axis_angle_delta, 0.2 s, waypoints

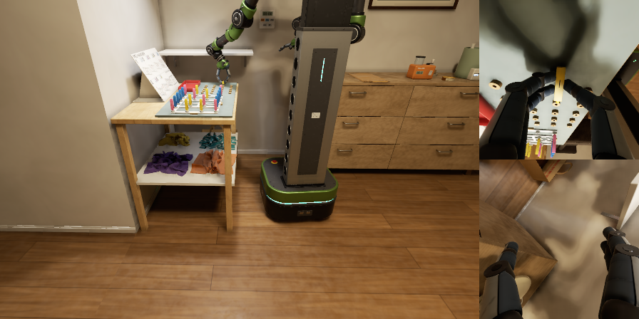R 391 37 968, 61 32 -73, 44 63 64, 126, tips 0 -75 146, 12 74 147, -12 74 147. L 409 497 800, -26 2 -96, -9 -100 0, 8, tips 0 13 145, 12 -11 146, -12 -11 146. Base. Camera -1490 520 1188, 88 -7 -48, -7 -100 0

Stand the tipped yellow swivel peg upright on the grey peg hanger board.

right position: 0.0 0.0 0.0; rotation: 0.81 -0.59 0.02 0.1; index: 0.0 0.0 0.0; middle: 0.0 0.0 0.0
left position: 0.0 -0.1 2.3; gripper: 0.0; thumb: 0.0 -1.4 -0.6; index: 0.0 1.0 -0.4; middle: 0.0 1.0 -0.4
base: 0.0 0.0 0.0
